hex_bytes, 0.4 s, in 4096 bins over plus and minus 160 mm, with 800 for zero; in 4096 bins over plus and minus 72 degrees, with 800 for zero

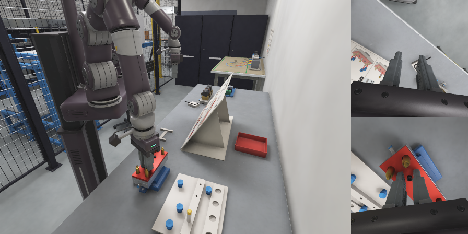R -94 418 451, 0 100 0, -66 0 75, 17. L -5 267 1034, 0 100 0, -9 0 100, 30. Base. Camera 1353, 0 47 89, 100 0 0

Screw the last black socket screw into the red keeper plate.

7F48087FF80B8065D6ED5800800800800800800AF6800800800
